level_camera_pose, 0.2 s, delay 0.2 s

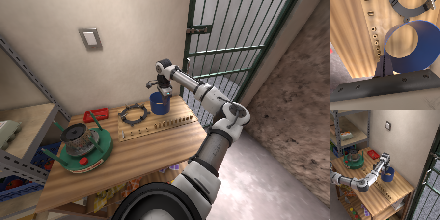R -3 434 531, 1 100 0, -39 0 92, 1. Base. Camera 615, 0 68 73, 100 0 0
R499609383501600500461500592001 B500500500

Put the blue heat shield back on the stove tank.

R486590373500600501461499592000
